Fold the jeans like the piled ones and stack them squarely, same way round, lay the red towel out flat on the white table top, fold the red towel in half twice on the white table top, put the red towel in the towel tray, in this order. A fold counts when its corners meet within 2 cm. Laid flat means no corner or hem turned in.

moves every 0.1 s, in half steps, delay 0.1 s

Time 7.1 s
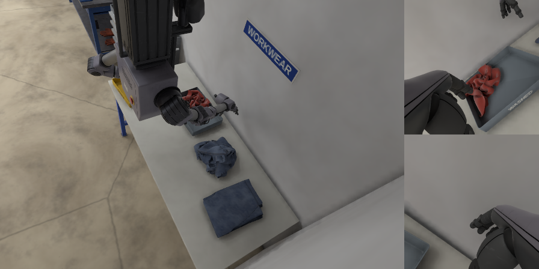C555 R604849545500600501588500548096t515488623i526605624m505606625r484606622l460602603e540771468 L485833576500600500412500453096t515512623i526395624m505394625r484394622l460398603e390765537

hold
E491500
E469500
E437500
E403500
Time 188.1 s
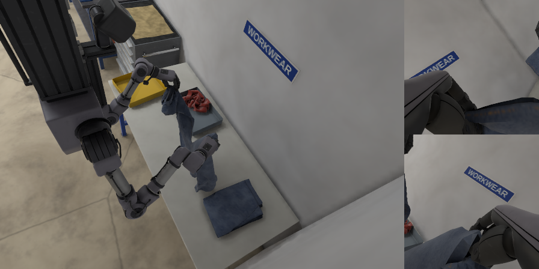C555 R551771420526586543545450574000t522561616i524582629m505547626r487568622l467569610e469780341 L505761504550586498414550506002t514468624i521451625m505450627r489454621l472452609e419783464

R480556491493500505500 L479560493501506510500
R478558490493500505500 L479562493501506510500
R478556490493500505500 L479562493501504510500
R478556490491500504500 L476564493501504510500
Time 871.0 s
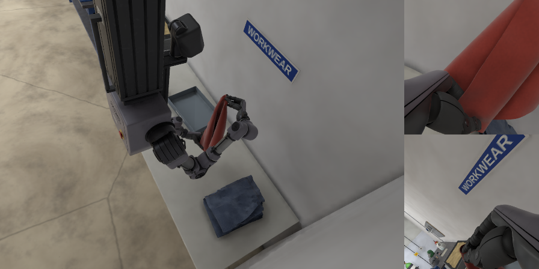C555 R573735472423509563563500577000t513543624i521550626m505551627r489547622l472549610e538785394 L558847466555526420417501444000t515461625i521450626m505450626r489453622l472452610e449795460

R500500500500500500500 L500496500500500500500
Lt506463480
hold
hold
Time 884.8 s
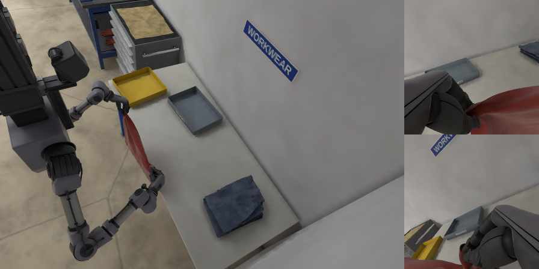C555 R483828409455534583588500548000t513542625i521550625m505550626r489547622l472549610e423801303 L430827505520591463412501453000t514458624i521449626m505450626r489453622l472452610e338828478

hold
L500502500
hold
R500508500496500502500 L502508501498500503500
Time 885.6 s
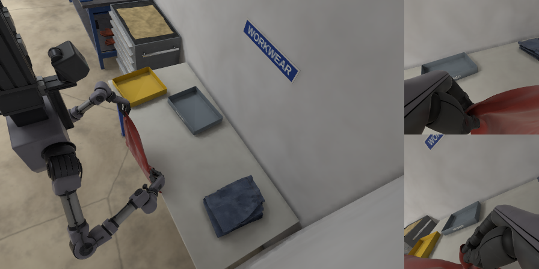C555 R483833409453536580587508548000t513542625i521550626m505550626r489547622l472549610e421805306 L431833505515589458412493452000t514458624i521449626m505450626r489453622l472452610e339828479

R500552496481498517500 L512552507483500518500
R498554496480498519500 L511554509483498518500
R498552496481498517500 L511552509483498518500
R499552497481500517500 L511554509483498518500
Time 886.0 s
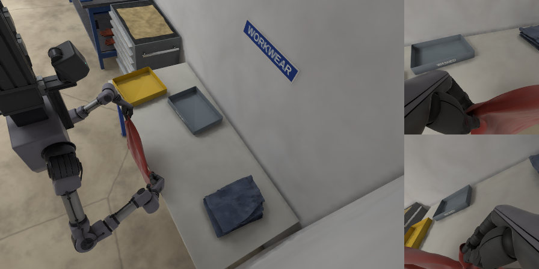C555 R482844408447540575585525547000t514542625i521550626m505550626r489547622l472549610e419812314 L433844506504585447415475454000t514458624i521449626m505450626r489453622l472452610e345828481

R498552499481500517500 L511554509485498519500
R498544496482498515500 L508546507487498515500
R499524497 L505526503492500509500
hold
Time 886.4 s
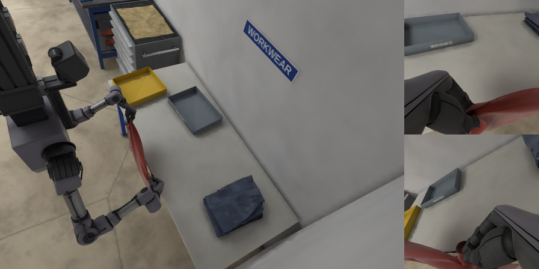C555 R481855407441541569580541544000t514543624i521550626m505550626r489547622l472549610e418817322 L434854508495578437419460457000t514458624i521449626m505450626r489453622l472452610e351827483

L500500500
hold
hold
hold
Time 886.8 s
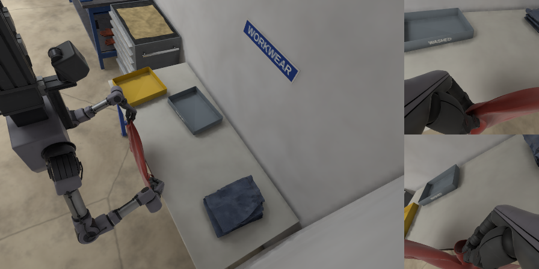C555 R481856407440542568580542543000t514543624i521550626m505550626r489547622l472549610e418818323 L434855508493577436420458458000t514458624i521449626m505450626r489453622l472452610e352827483

hold
hold
L502500501
hold
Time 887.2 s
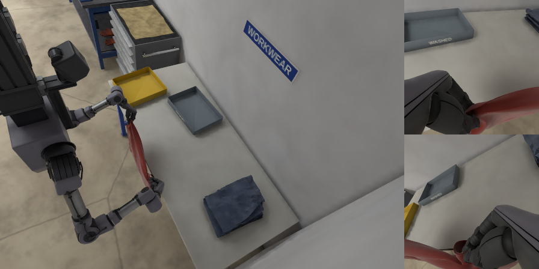C555 R481856407440542568580542543000t514543624i521550626m505550626r489547622l472549610e418818323 L434855508493577437420458458000t514458624i521449626m505450626r489453622l472452610e352827483

L502500501
hold
hold
hold
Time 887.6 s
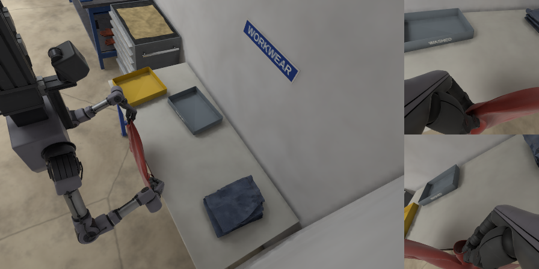C555 R481856407440542568580542543000t514543624i521550626m505550626r489547622l472549610e418818323 L435855508493577437420458458000t514458624i521449626m505450626r489453622l472452610e353827483

hold
hold
R510522506494500506500 L509522508494498506500
R519542511489500515500 L518542513490498513500
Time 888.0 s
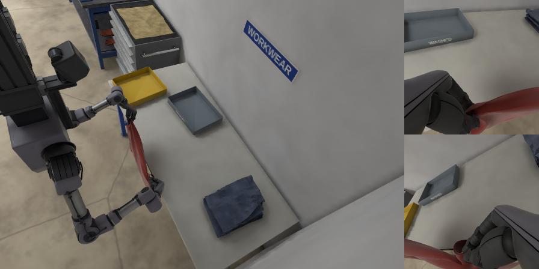C555 R481856407440542568580542543000t514543624i521550626m505550626r489547622l472549610e418818323 L435855508493577437420458458000t514458624i521449626m505450626r489453622l472452610e353827483

R523548516488498516500 L525550517488498516500
R523550513488498516500 L524550514488498516500
R522550510487498515500 L523552513488498516500
R523550513486498517500 L523554513488498516500
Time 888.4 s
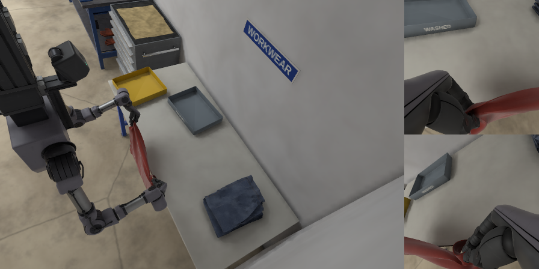C555 R486867410435540564573555540000t514543624i521551626m505549626r489547622l472549610e424823338 L439866510485569429426445461000t514458624i521449626m505450626r489453622l472452610e365825486

R523550513487500515500 L523552516488498516500
R521548512488500514500 L520548514489498515500
R510532506492498509500 L511530509495498509500
R505510503
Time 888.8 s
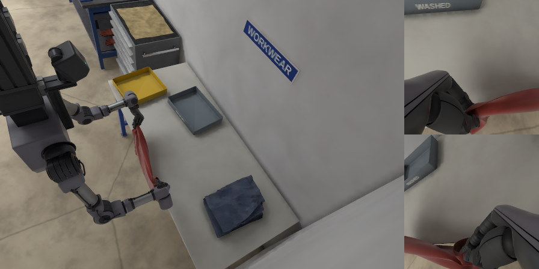C555 R489876412430537561567565536000t514543624i521551626m505549626r489547622l472549610e430824347 L443875513479561424433434465000t514458624i521449626m505450627r489453622l472452610e374821489

R499502497497500501500
hold
hold
L502500501
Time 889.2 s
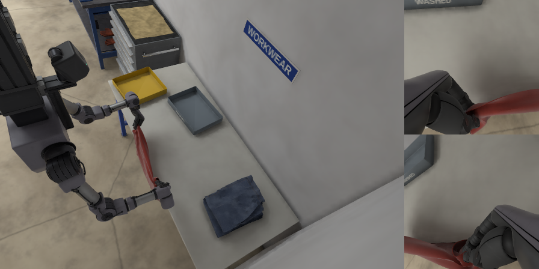C555 R490877412429537560565567535000t514543624i521551626m505549626r489547622l472549610e431823349 L444877513479561424434434465000t514458624i521449626m505450627r489453622l472452610e375820490

hold
B503500500
B511500500
B523500500
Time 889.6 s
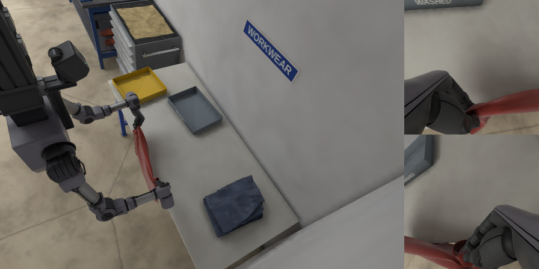C555 R490877412429537560565567535000t514543624i521551626m505549626r489547622l472549610e432823349 L444877513479561424434434465000t514458624i521449626m505450627r489453622l472452610e376820490

B535500500
B546499500
B556499500
B563500500
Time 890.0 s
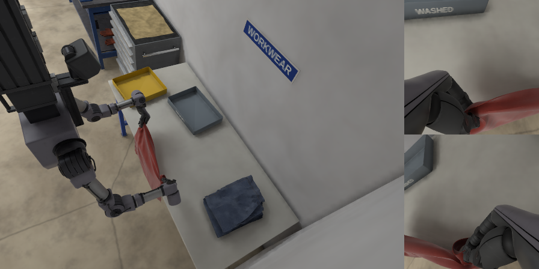C555 R501877418429537560565567535000t514543624i521551626m505549626r489547622l472549610e443823356 L455877519479561424434434465000t514458624i521449626m505450627r489453622l472452610e387820496

B566500500
B568500500
B566500500
B561500500
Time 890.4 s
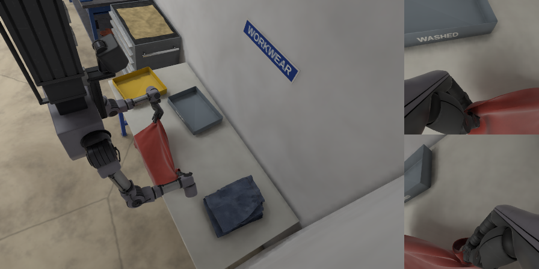C555 R529877433429537560565567535000t514543624i521551626m505549626r489547622l472549610e473823372 L483877534479561424434434465000t514458624i521449626m505450627r489453622l472452610e417820513

L497500501499500502500 B554499500
B546499500
B535500500
B522500500
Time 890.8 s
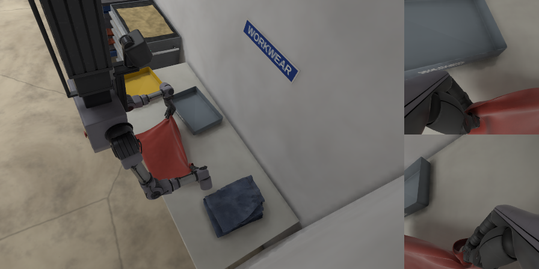C555 R547877443429537560565567535000t514543624i521551626m505549626r489547622l472549610e488823380 L501877544479561424434433465000t514458624i521449626m505450627r489453622l472452610e432820521

B510500500
hold
hold
hold
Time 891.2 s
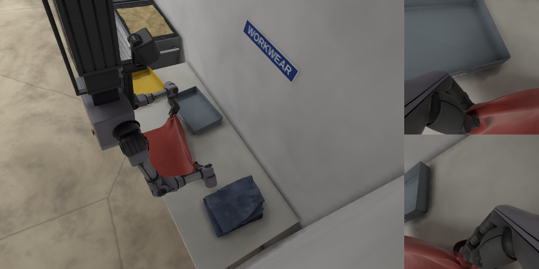C555 R552877446429537560565567535000t514543624i521551626m505549626r489547622l472549610e493823383 L506877547479561424434433465000t514457624i521449626m505450627r489453622l472452610e437820524

hold
hold
hold
hold
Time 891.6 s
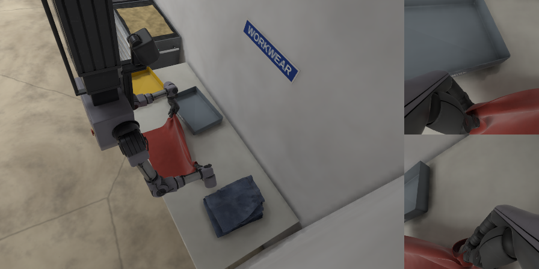C555 R551877446429537560565567535000t514543624i521551626m505549626r489547622l472549610e492823383 L505877547479561424434433465000t514457624i521449626m505450627r489453622l472452610e437820523

hold
hold
R500500500
R502504501 L502504501
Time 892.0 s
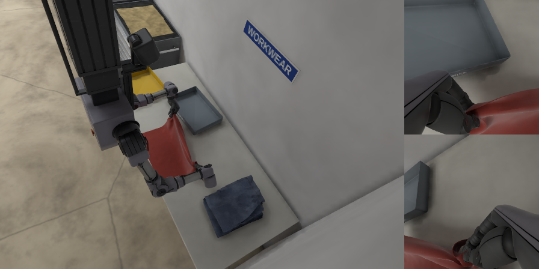C555 R551877446429537560565567535000t514543624i521551626m505549626r489547622l472549610e493823383 L505877547479561424434433465000t514457624i521449626m505450627r489453622l472452610e437820523

R503508502 L503508502
R505508503 L503510502
R507510504497498501500 L503510502499498497500
R505510503 L506510501
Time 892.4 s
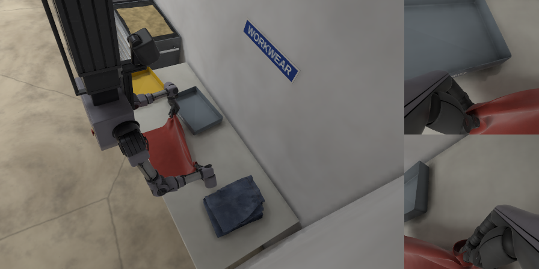C555 R552879446429537560565567535000t514543624i521551626m505549626r489547622l472549610e494823385 L506878547479561423434433465000t514457624i521449626m505450627r489453622l472452610e438820524

R505510503 L505510503
R505510503 L506508501
R507510504497500501500 L505510503
R505510503 L505510503
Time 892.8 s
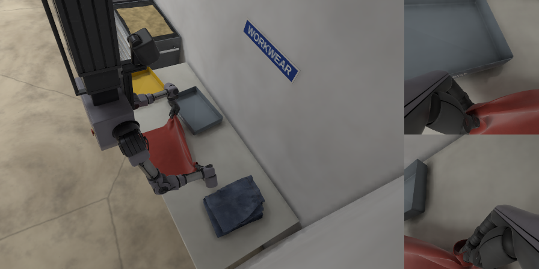C555 R553881447429537559565568535000t514543624i521551626m505549626r489547622l472549610e495823387 L507880547480561423434434465000t514458624i521449626m505450627r489453622l472452610e439819524

R505510503 L505510503501498498500
R506510501 L503510502
R505510503497498501500 L503510502
R505510503 L505510503498500499500
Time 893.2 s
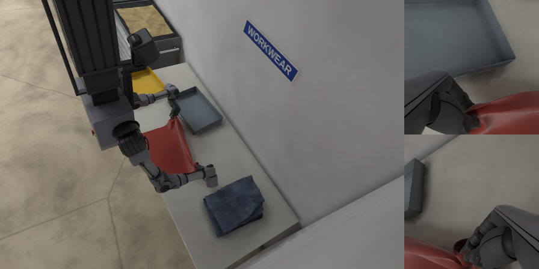C555 R554883447428538559564568535000t514543624i521551626m505549626r489547622l472549610e497822389 L508882548481561423433435464000t514458624i521449626m505450626r489453622l472452610e440819525

R507510504 L505510503
R505510503 L505510503
R505510503 L503510502501498498500
R505510503497500501500 L503510502
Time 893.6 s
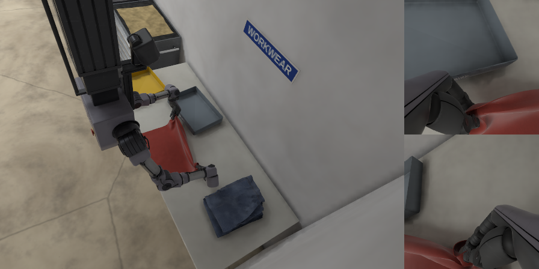C555 R555885448428538558564569535000t514543624i521551626m505549626r489547622l472549610e500822392 L509885548482560423433435465000t514458624i521449626m505450627r489453622l472452610e442817526

R508510502497498501500 L503510502
R506510501 L507510504498500499500
R508510502 L507510504
R505510503497500501500 L505510503501498498500
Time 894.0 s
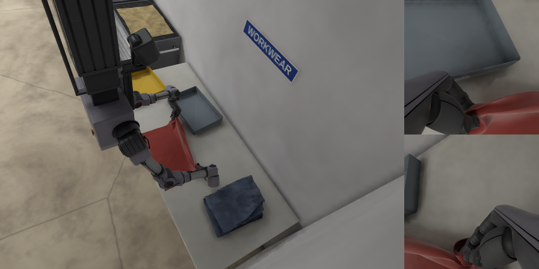C555 R557887449427538557563570535000t514543624i521551626m505549626r489547622l472549610e502821394 L510887548483560422433435465000t514458624i521449626m505450626r489453622l472452610e444816526

R505510503 L503510502
R505510503 L505510503
R507510504 L507508504
R507510504497498501500 L505510503498500499500
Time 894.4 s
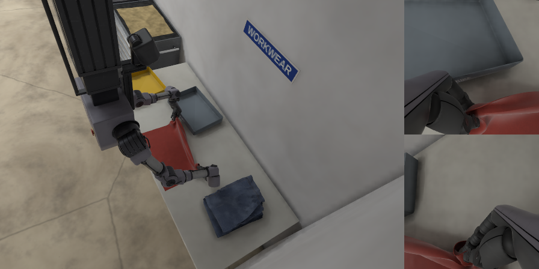C555 R558889449427538556563570534000t514543624i521551626m505549626r489547622l472549610e505819397 L511889549484561422432436464000t514458624i521449626m505450626r489453622l472452610e445815527

R505510503 L503510502
L503506502501498498500
hold
hold
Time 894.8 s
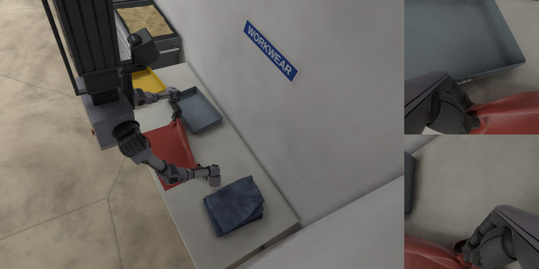C555 R559891450426538556562571534000t514543624i521551626m505549626r489547622l472549610e507818399 L512890550485561422432436464000t514458624i521449626m505450626r489453622l472452610e448813528

hold
hold
hold
hold
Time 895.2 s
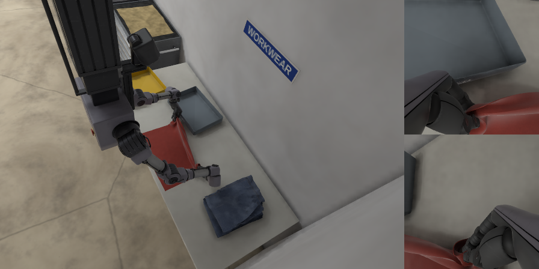C555 R559891450426538555562571534000t514543624i521551626m505549626r489547622l472549610e507818399 L512891549485561422432436464000t514458624i521449626m505450626r489453622l472452610e447814528

L497498501
hold
hold
L500500500
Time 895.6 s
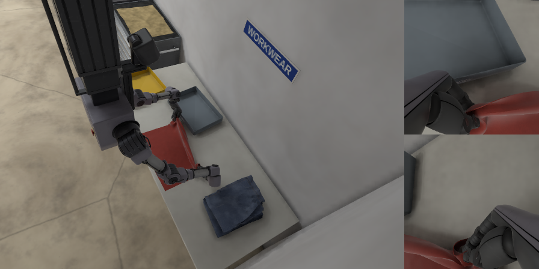C555 R559891450426539555562571534000t514543624i521551626m505549626r489547622l472549610e507818399 L512890549485561422432436464000t514458624i521449626m505450626r489453622l472452610e447814528

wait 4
Rt505527486i499484493m500494496r500504500l499504500 Lt504474487i499517493m500507495r500496500l499496500
Rt502505496i500501499m500508500r499513501l498511501 Lt502495496i500498499m500494498r499490501l498489501
Rt501485500i502516500m500521502r498519501l496520500 Lt501515500i501486500m500484499r498480500l496483501
Rt500480500i502517500m500517500r498519501l497515500 Lt501519500i502482499r498478501l496483500
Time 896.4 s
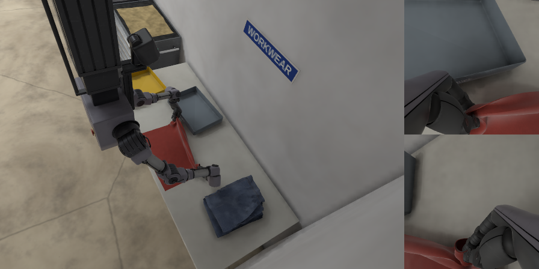C555 R559891450426539555562571534000t515543624i521553626m505551626r489552622l471553610e507818399 L512890549485561422432436464000t514458624i521448626m505448626r489449622l471447610e447814528

Rt500479501i502518499m500513498r499510499l498507499 Lt501519501i502482498m500485500r499487499
Rt500490500i501507499m500505498r500505499l499505499 Lt500509501i501491499m500493500
Rt500498500 Lt500502501i500498500l499497499
hold
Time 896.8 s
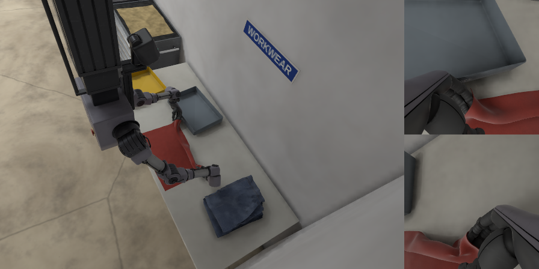C555 R559891450426539555562571534033t515522624i523572625m505570625r487569622l468568609e507818399 L512890549485561422432436464032t515477624i523429625m505430625r487430622l467431610e447814528

Ri500499500 Lt500499500l500499500
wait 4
R507498488t500499500i500501500r500501500l500501500 L491500511t500501500i500499500m500499500r500499500l500499500
R513496477 L484500523
R516492472 L480498530
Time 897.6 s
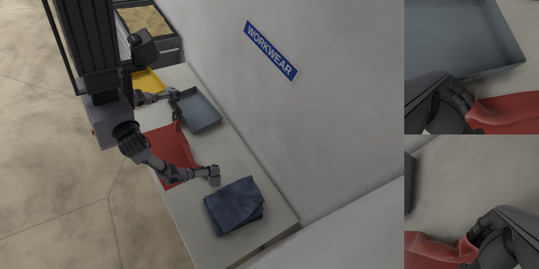C555 R560891448426539555562571534033t515523624i523571625m505570625r487571622l467571609e509817398 L511891551485561422432436463032t515477625i523430625m505429625r487430621l467429610e446814529

R516492472 L480498530
R516494472 L478498531
R516492472 L479498529
R515484474 L477490528
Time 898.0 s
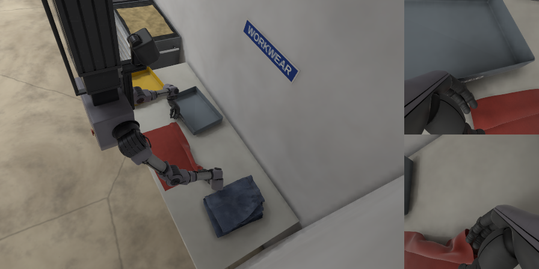C555 R562890443426539555562571534033t515522624i523571625m505570625r487571622l467572609e511815396 L507890556485561422432436464033t515477625i523429625m505429625r487429621l467428610e445812533

R515476474 L474482529
R513472473 L473476528
R512470475501500498500 L473474528
R505466480500498491500 L476468518505502496500
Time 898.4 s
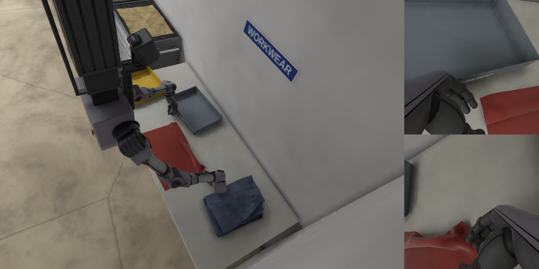C555 R565885437426539555562571533033t515522624i523571625m505570625r487571622l467572609e512815392 L502887563485561422432436463033t515477625i523429625m505429625r487429621l467428610e441813536

R494464483500494484500 L474466506509502492500
R484464484499492477500 L472464493511504488500
R483462486500490472500 L474462492512504486500
R484458488501490470500 L477460492515504486500
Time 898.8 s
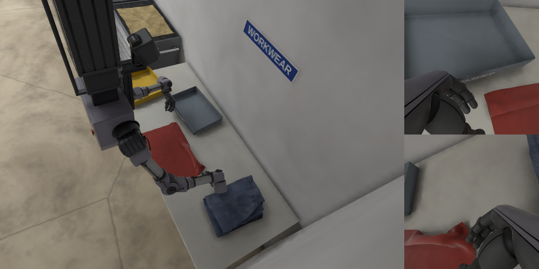C555 R565878433429547553569564535033t515522624i523571625m505570625r487571622l467572609e505818383 L497880565487566426428442461033t515477625i523429625m505429625r487429621l467428610e428818535

R484458488501490473500 L475460491515504486500
R483462486501492473500 L475462488515504486500
R485462487501492473500 L476462489515504486500
R482460487500490472500 L476462489512504486500
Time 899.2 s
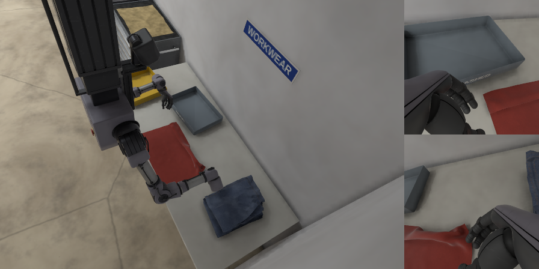C555 R562869430439563547579546541033t515522624i523571625m505570625r487571622l467572609e494819369 L491871563493577436421457457033t515477625i523429625m505429625r487429621l467428610e410822532

R484462488501490473500 L477464492512504486500
R490476494501494482500 L485476494
R495492497 L495492497502502497500
hold
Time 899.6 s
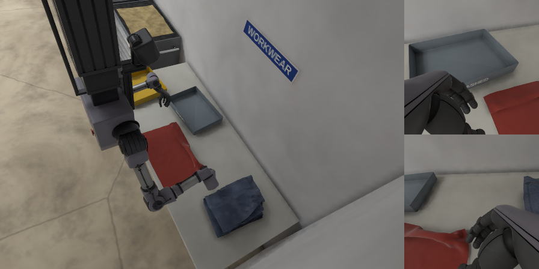C555 R559863428446572544583534545033t515522624i523571625m505570625r487571622l467572609e489818362 L487865562497581442417466456033t515477625i523429625m505429625r487429621l467428610e401822532

hold
R501508510499496490500t500501500m500499500r500498500l500498500 L507508495509502496500t500497500i500501500m500502500r500501500l500501500
R503514520495494476500t500505500i500496500m500496500r500494500l501495500 L518512489519506490500t500494500i500505500m500505500r500504500l501505500
R504518525494492471500 L522514485523508488500
